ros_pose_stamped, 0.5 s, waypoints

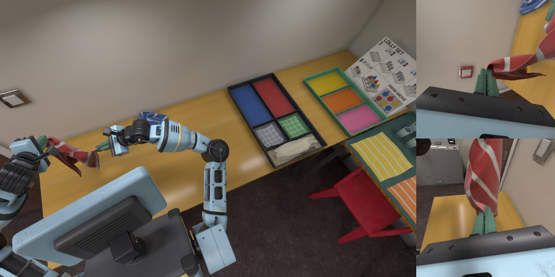R 555 38 1144, 24 85 -47, 95 -10 29, 2. L 587 178 1259, 85 -11 -52, -51 6 -86, 2. Base. Camera 59 -185 1943, 41 -22 -89, -40 -92 4
right_pose: {position: {x: 0.5546, y: 0.0385, z: 1.1444}, orientation: {x: -0.585, y: -0.626, z: -0.457, w: 0.238}}
right_gripper: {position: 0.0019}
left_pose: {position: {x: 0.5875, y: 0.1779, z: 1.2593}, orientation: {x: -0.576, y: 0.654, z: -0.369, w: 0.324}}
left_gripper: {position: 0.0024}
base: {forward: 0.0000, left: 0.0000, turn_left: 0.000}

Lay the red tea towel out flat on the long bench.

right_pose: {position: {x: 0.6035, y: -0.0118, z: 1.1925}, orientation: {x: -0.642, y: -0.645, z: -0.411, w: -0.050}}
right_gripper: {position: 0.0000}
left_pose: {position: {x: 0.6240, y: 0.1967, z: 1.2316}, orientation: {x: -0.621, y: 0.655, z: -0.311, w: 0.297}}
left_gripper: {position: 0.0000}
base: {forward: -0.0001, left: -0.0002, turn_left: 0.000}
